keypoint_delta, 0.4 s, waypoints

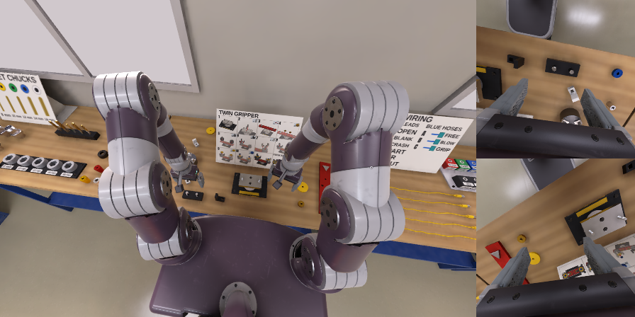R 182 666 308, -1 100 0, -90 0 44, 94. L -208 699 325, 0 100 -1, -99 0 14, 94. Base. Head 8 57. Camera 850, 0 84 54, 100 0 0

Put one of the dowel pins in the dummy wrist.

R612504475478499468529500536 L509590488540500497461501508 B500500500
